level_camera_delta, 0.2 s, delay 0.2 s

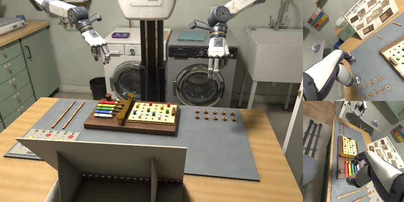R -243 403 1146, 1 100 0, 78 0 -63, 50, tips 15 14 124, 24 79 125, 6 79 125, -10 40 66, -21 39 59. L 233 397 946, 0 100 0, 14 0 99, 50, tips 15 -14 124, 24 -80 126, 6 -79 125, -10 -40 66, -21 -39 60. Base. Camera 1490, -1 48 88, 100 2 0

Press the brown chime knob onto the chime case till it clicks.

done
